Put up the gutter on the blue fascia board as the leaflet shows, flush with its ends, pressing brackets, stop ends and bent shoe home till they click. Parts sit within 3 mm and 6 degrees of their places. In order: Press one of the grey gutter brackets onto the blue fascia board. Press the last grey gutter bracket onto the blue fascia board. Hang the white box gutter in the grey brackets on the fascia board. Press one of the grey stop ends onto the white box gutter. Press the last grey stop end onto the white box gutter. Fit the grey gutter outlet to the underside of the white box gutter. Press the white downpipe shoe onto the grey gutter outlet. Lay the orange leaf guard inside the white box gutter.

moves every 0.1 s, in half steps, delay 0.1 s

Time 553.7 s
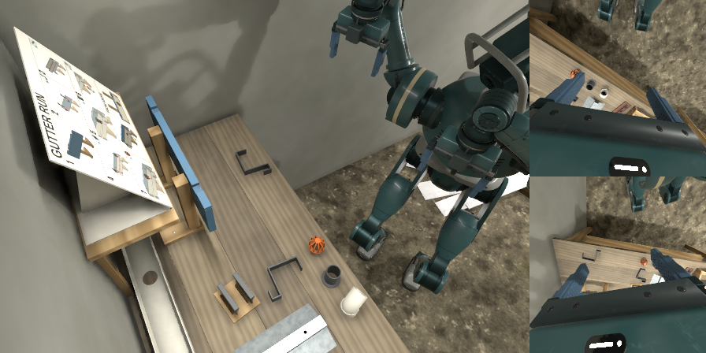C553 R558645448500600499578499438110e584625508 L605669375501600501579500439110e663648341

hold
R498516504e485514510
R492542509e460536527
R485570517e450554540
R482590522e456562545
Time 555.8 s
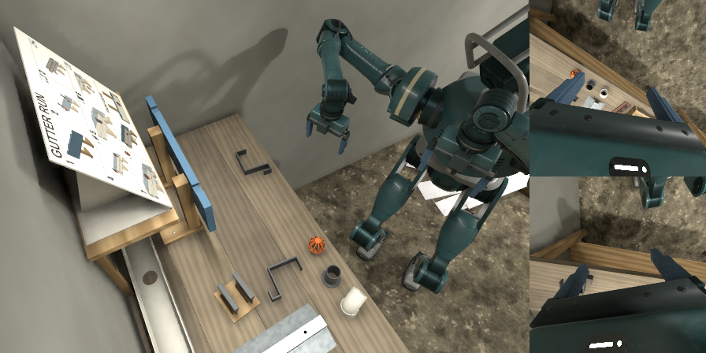C553 R551721446500600499578500438110e556672524 L605669375501600501579500439110e663648341

R533488420e410620367
R537488415e431580355
R542484405e447528356
R546486400e461496365
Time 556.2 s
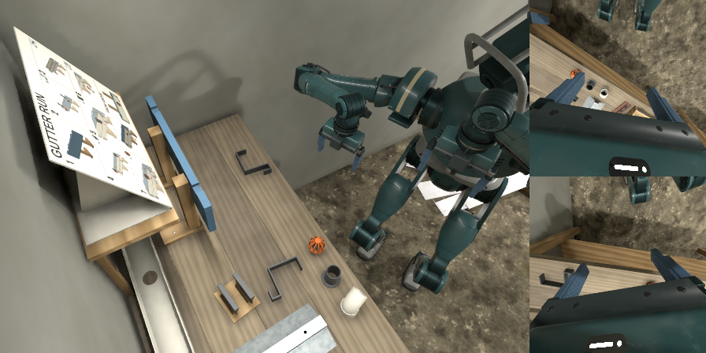C553 R559719429500600499578499438110e537695497 L605669375501600501579500439110e662648341

R544486401e475472379
R544488404e487460390
R540486409e495450404
R534490424e504454425
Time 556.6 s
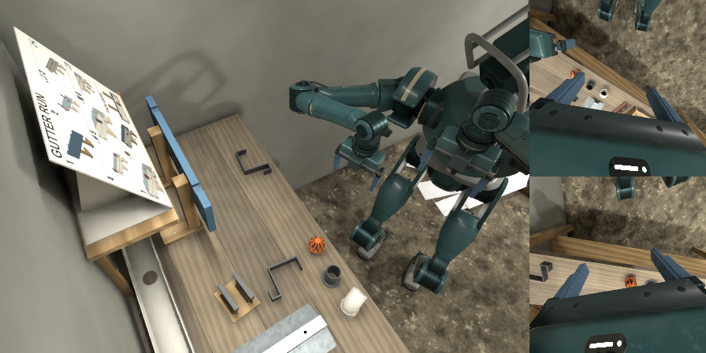C553 R568716408500600500578500438110e531691470 L605669375501600501579500439110e663648341

R525492444e504466451
R512498470e504484473
R504498489e501494494
hold
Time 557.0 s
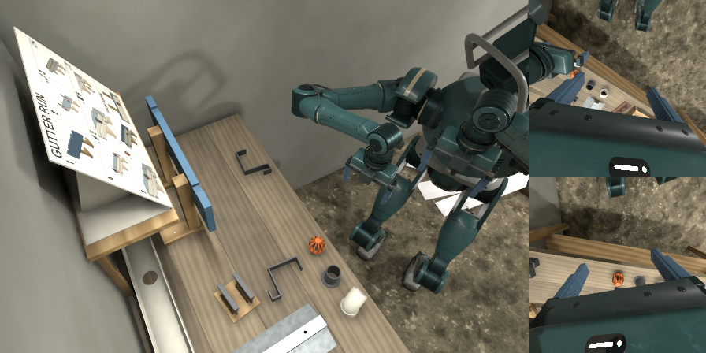C553 R572714398500600500578500438110e532684457 L605669375501600501579500439110e663648341

hold
hold
R500494500e500494500 L500492500e500492500
R500480500e500480500 L500480500e500480500
R500466500e500466500 L500466500e500466500
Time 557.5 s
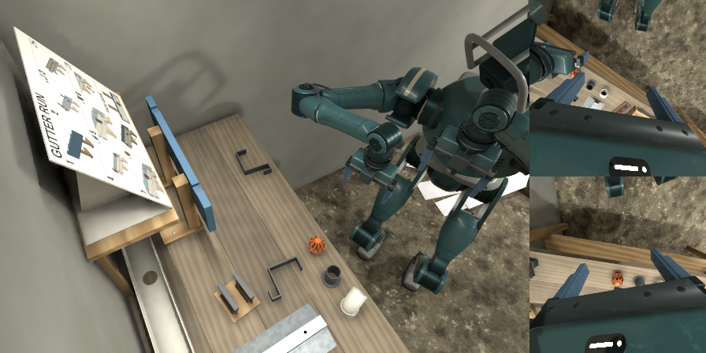C553 R572714398500600499578499438110e532683457 L605668375501600501579500439110e663647341

R500454500e500458500 L500456500e498458501
R500448500e500454497 L500448500e500452503
R500448500e500454497 L500448500e500452503
R500454500e500454500 L500454500e500454500
